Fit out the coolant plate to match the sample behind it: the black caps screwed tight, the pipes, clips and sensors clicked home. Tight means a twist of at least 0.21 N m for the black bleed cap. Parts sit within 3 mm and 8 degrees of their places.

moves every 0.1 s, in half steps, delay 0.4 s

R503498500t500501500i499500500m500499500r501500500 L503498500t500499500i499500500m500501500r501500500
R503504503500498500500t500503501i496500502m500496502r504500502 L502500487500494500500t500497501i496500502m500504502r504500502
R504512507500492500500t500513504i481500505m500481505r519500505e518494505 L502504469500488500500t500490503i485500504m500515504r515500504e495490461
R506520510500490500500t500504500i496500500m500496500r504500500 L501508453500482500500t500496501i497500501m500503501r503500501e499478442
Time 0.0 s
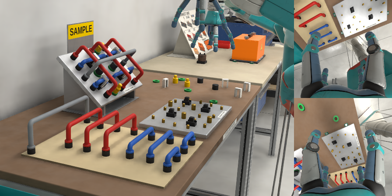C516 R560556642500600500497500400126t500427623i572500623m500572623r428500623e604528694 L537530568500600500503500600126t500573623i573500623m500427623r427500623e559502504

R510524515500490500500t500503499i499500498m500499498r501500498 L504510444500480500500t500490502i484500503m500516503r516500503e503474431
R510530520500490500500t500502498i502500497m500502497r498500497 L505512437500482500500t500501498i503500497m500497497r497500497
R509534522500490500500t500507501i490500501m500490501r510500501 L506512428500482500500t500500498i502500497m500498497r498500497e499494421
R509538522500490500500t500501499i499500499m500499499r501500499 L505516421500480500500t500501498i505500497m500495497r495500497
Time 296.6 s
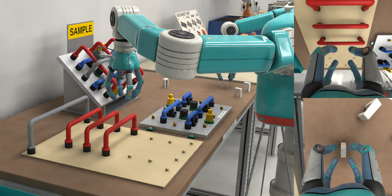C516 R592605728500600500423500436042t500472623i528500623m500528623r472500623e661531720 L483578547500600500465500594041t500527623i528500623m500472623r472500623e515536483

hold
R503502497500502500500
R502506496
R502508496
R501506499
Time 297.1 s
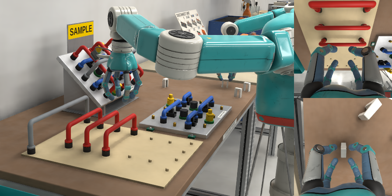C516 R592605728500600500423500436042t500472623i528500623m500528623r472500623e661531720 L482578546500600500465500594041t500527623i528500623m500472623r472500623e515536483

hold
hold
Rt500504500i496500500m500496500r503500500
Rt500512500i489500500m500488500r511500500
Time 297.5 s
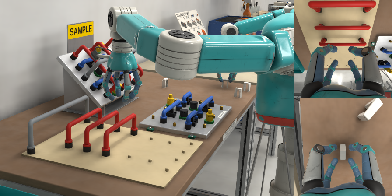C516 R592607727500600500422500437042t500472623i528500623m500528623r472500623e661531720 L482578546500600500465500594041t500527623i528500623m500472623r472500623e515536483

Ri489500500m500488500r511500500
Rt500511500i488500500m500488500r512500500
Rt500503499i494500498m500494498r505500498
Rt500512494i482500490m500482490r517500491
Rt500521486i471500479m500471479r529500480
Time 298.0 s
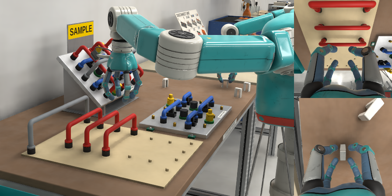C516 R592607728500600500422500437030t500479623i522500623m500522623r477500623e661532720 L482578546500600500465500594041t500527623i528500623m500472623r472500623e515536483

Rt500524484i468500476m500468476r532500477
Rr531500477
Rm500469476
hold
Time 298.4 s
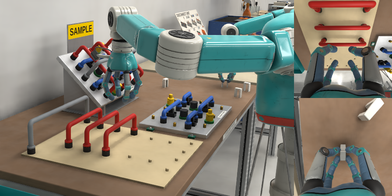C516 R592607728500600500422500437019t500484623i516500623m500516623r483500623e661532720 L482578546500600500465500594041t500527623i528500623m500472623r472500623e515536483

hold
R501492499
R501486499
R503476500
R503468500
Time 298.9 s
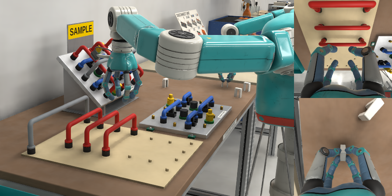C516 R592607728500600500422500437016t500486622i516500622m500515622r484500622e661532720 L482578546500600500465500594041t500527623i528500623m500472623r472500623e515536483

R503458500
R503450500
R501440499
R499434493500502500500
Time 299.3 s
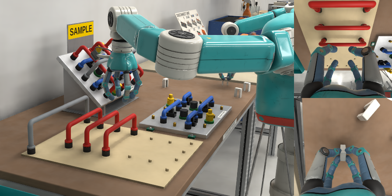C516 R592603728500600500422500437016t500486622i516500622m500515622r484500622e662530720 L482578546500600500465500594041t500527623i528500623m500472623r472500623e515536483

R493442471500504500500
R485456449500506500500
R477474432500508500500
R474490422500508500500
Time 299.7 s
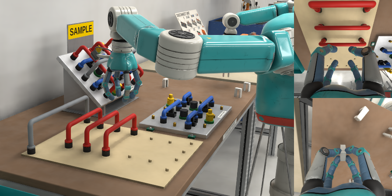C516 R592593727500600500422500437016t500486622i516500622m500515622r484500622e663526719 L482578546500600500465500594041t500527623i528500623m500472623r472500623e515536483

R473498415500508500500e461520510
R472498410500508500500
R470496406500508500500
R468498403499508499500
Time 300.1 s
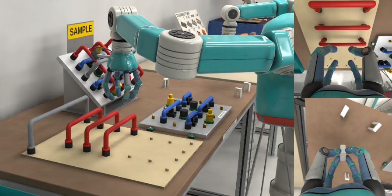C516 R588586714500600500419500441016t500486621i515500622m500515622r484500622e660526720 L482578546500600500465500594041t500527623i528500623m500472623r472500623e515536483

R469498405500508500500
R469498405499506501500
R471496403499506501500
R469498402500508500500
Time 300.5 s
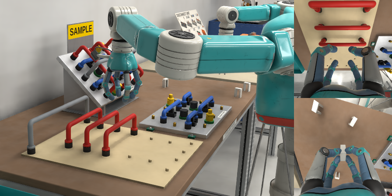C516 R581586694500600500416501446016t500486621i515500622m500515622r484500622e647533722 L482578546500600500465500594041t500527623i528500623m500472623r472500623e515536483

R468498400500508500500
R465498400500508500500e392516465
R466496402499508501500
R470494406499508501500
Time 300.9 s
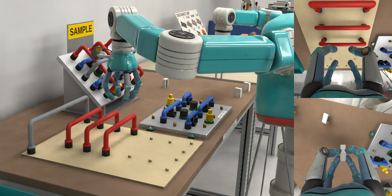C516 R573586674500600500413500451015t500486621i515500622m500515622r484500622e627540721 L482578546500600500465500594041t500527623i528500623m500472623r472500623e515536483

R476496412500508500500
R477498416500508500500
R475496421499506501500
R475494423499506501500
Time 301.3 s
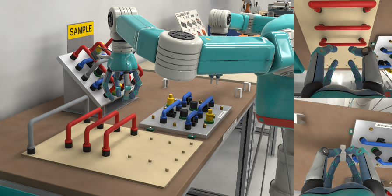C516 R567586655500600500411500455015t500486621i515500622m500515622r484500622e610542715 L482579546500600500465500594041t500527623i528500623m500472623r472500623e515537483

R479496431500508500500e445492444
R481496439500508500500e455474452
R484500445
R487504452499502501500
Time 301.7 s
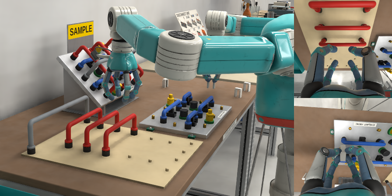C516 R560586636500600500408500461015t500486621i515500622m500515622r484500622e589544701 L482578546500600500465500594041t500527623i528500623m500472623r472500623e515537483

R491508465499502501500
R498516480
R501514492
R499508499
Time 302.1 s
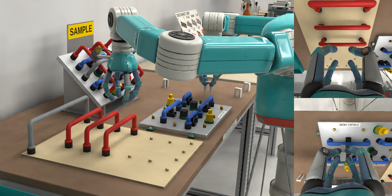C516 R556587624500600500407500464015t500486621i515500622m500515622r484500622e580541691 L482579546500600500465500594041t500527623i528500623m500472623r472500623e515537483

R500502500t500520486i469500476r531500476
R503500500
hold
hold
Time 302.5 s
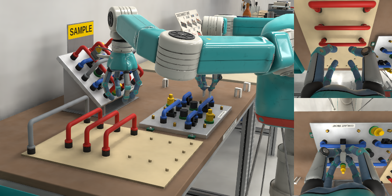C516 R555590621500600500406500465015t500486621i515500622m500515622r484500622e579543689 L482578546500600500465500594041t500527623i528500623m500472623r472500623e515537483

hold
hold
R504498499
R504500499
R504502499
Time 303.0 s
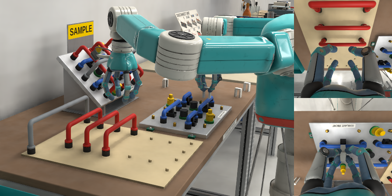C516 R555591621500600500406500465015t500486621i515500622m500515622r484500622e579544689 L482578546500600500465500594041t500527623i528500623m500472623r472500623e515537483

R501504499
R501506499
R501508499
R501508499
R501508499
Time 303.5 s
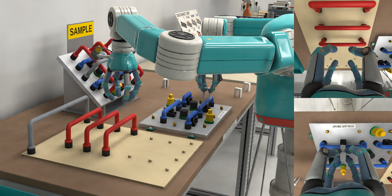C516 R556591621500600500406500465015t500486621i515500622m500515622r484500622e579544689 L482578546500600500465500594041t500527623i528500623m500472623r472500623e515537483

R501508499
R503508500
R504508499
R503508497
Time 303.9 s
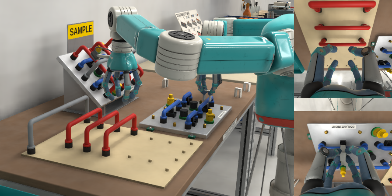C516 R555594621500600500406500465015t500486621i515500622m500515622r484500622e579546689 L482578546500600500465500594041t500527623i528500623m500472623r472500623e515537483

R501508499
R501508499
R503508500
hold
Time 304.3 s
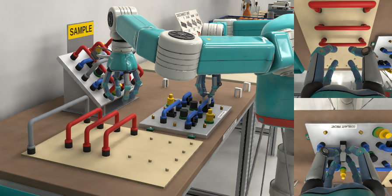C516 R555596621499600500406500465015t500486621i515500622m500515622r484500622e580547689 L482578546500600500465500594041t500527623i528500623m500472623r472500623e515537483

R501500499
hold
hold
hold
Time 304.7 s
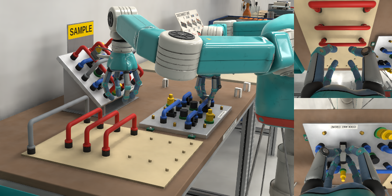C516 R555599621500600500406500465015t500486621i515500622m500515622r484500622e580548689 L482579546500600500465500594041t500527623i528500623m500472623r472500623e515537483

hold
R503496497
R502498496
Rt500520487i469501476m500468475r531501476
R503500497
R504500499
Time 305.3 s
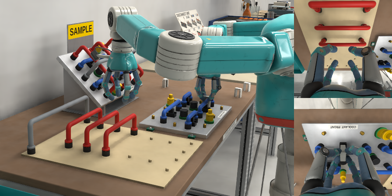C516 R555599621500600500406500465015t500486621i515500622m500515622r484500622e580549689 L482578546500600500465500594041t500527623i528500623m500472623r472500623e515537483

R506502500
hold
R504502499
R504504499
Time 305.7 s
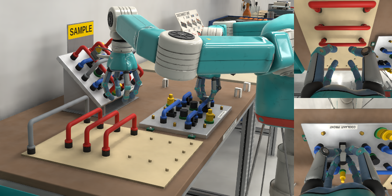C516 R555599621499600500406500465015t500486621i515500622m500515622r484500622e580549689 L482578546500600500465500594041t500527623i528500623m500472623r472500623e515537483

hold
R503506500
R503508500
hold
R506508500
R507510499
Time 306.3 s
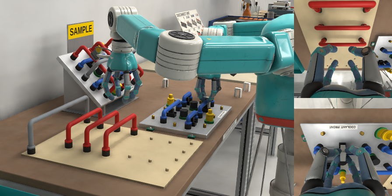C516 R555600621499600500406499465015t500486621i515500622m500515622r484500622e580549689 L482578546500600500465500594041t500527623i528500623m500472623r472500623e515537483

hold
R507512499
R506514500
Rt500521486m500468476r531500477
R506514500502500496500
hold
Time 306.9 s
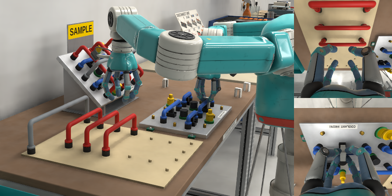C516 R555600621498600500406498465015t500486621i515500622m500515622r484500622e580549689 L482578546500600500465500594041t500527623i528500623m500472623r472500623e515537483

hold
R507510499
R507506499
R507502499
R507498499
R507496499
R507494499
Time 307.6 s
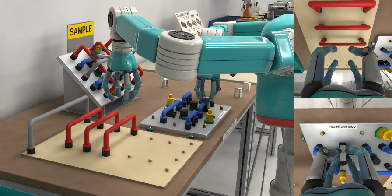C516 R555600621499600500406499465015t500486621i515500622m500515622r484500622e580549689 L482579546500600500465500594041t500527623i528500623m500472623r472500623e515537483

hold
hold
hold
hold
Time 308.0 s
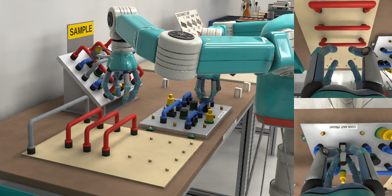C516 R555600621500600500406500465015t500486621i515500622m500515622r484500622e580549689 L482578546500600500465500594041t500527623i528500623m500472623r472500623e515537483

R506496500
hold
R504498499
R504500499
hold
R504500499
R504502499
hold
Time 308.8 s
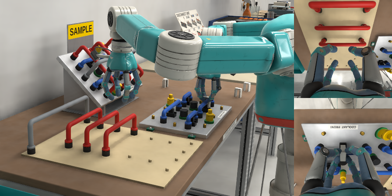C516 R555599621500600500406500465015t500486621i515500622m500515622r484500622e580549689 L482578546500600500465500594041t500527623i528500623m500472623r472500623e515537483

R501498499500500500500
R503498500
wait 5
R504498499
R504500499
R504502499
hold
R503504500
hold
R503506500
hold
R504508499
R504508499
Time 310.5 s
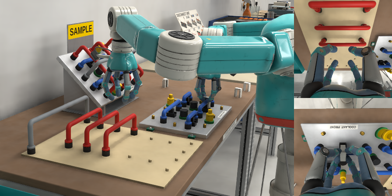C516 R555600621499600500406499465015t500486621i515500622m500515622r484500622e580549689 L482578546500600500465500594041t500527623i528500623m500472623r472500623e515537483

R504510499
hold
R506512500
hold
R506514500
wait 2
R506508500
R506504500
R506500500
R506496500t500516490i475500484m500475483r525500484
Rt500506498i491500496m500490496r509500496
Rt500499500i501500500m500501500r499500500
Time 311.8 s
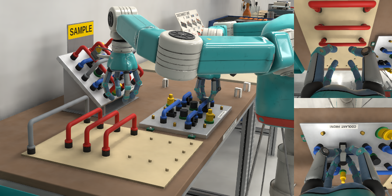C516 R555600621499600500406499465015t500486621i515500622m500515622r484500622e580549689 L482579546500600500465500594041t500527623i528500623m500472623r472500623e515537483

Rt500498500i502500500m500502500r498500500
Rt500497499i503500500m500503500r497500500
Rt500497500i503500500m500504500r496500500
Rt500494500i506500500m500507500r494500500
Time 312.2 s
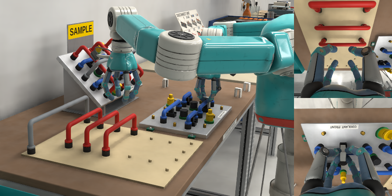C516 R555600621499600500406500465017t500485622i516500622m500516622r484500622e580549689 L482578546500600500465500594041t500527623i528500623m500472623r472500623e515537483

R501496499t500494501m500507501r494500501
Ri504500501m500505501r496500501
Rm500502501
Rt500499501
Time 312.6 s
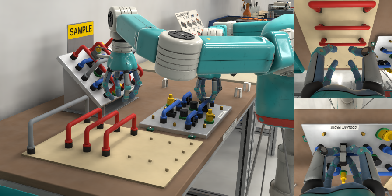C516 R556600621500600500406500465026t500481622i520500622m500520622r479500622e580549689 L482578546500600500465500594041t500527623i528500623m500472623r472500623e515537483

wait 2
R497492500
R496490501t500504500i496500500m500495500r504500500
Rt500512500i488500500m500488500r512500500
Rt500507498i490500497m500490497r509500497
Rt500502500i497500500m500497500r502500500
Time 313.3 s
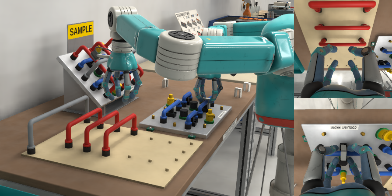C516 R555600621500600500406500465036t500476623i524500623m500525623r476500623e580549689 L482578546500600500465500594041t500527623i528500623m500472623r472500623e515537483

Rt500505498i493500497m500493497r506500498
Rt500516493i480500490m500480490r520500491
Rt500524485i468500478m500468478r532500478
Rt500525483i465500474m500466474r534500474
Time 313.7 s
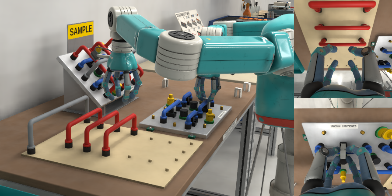C516 R555599622500600500406500465021t500483623i518500624m500518624r482500623e580549689 L482578546500600500465500594041t500527623i528500623m500472623r472500623e515537483

Ri467500475r532500476
Rt500523485
Ri466500474r532500475
hold
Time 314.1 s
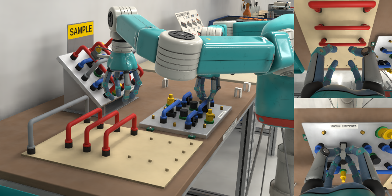C516 R555599622500600500406500465017t500485622i516500623m500515622r485500622e580549689 L482578546500600500465500594041t500527623i528500623m500472623r472500623e515537483

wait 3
R503500500
hold
R503502500
hold
R501502501
R500502500
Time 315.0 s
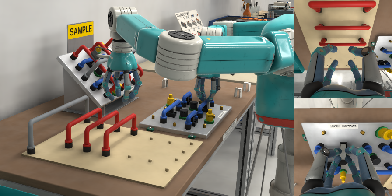C516 R555599621500600500406500465016t500486622i516500622m500515622r485500622e580549689 L482578546500600500465500594041t500527623i528500623m500472623r472500623e515537483

R501504501
hold
R501506501
hold
R501508501
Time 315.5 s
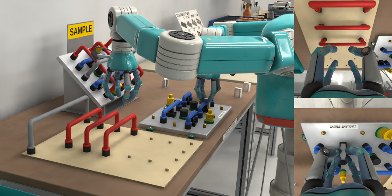C516 R555600621499600500406499465016t500486622i516500622m500515622r485500622e580549689 L482578546500600500465500594041t500527623i528500623m500472623r472500623e515537483

R501510501
hold
hold
R501508501
R501504501
R501502501
R501500501
R501496501
hold
R500494500
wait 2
R501494501
R501492501
hold
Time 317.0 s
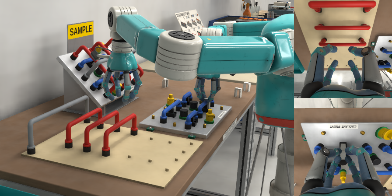C516 R555600621500600500406500465016t500486622i516500623m500515622r485500622e580549689 L482578546500600500465500594041t500527623i528500623m500472623r472500623e515537483

R503490500
hold
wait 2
R501494499
R501490499
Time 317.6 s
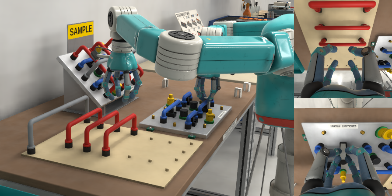C516 R555599622500600500406500465016t500486622i516500622m500515622r485500622e580549689 L482578546500600500465500594041t500527623i528500623m500472623r472500623e515537483

R500488500
R500486500
R500486500
R501488499
hold
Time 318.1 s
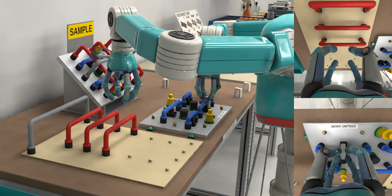C516 R555598622500600500406500465016t500486622i516500622m500515622r485500622e580548689 L482578546500600500465500594041t500527623i528500623m500472623r472500623e515537483

hold
R501496499
hold
hold
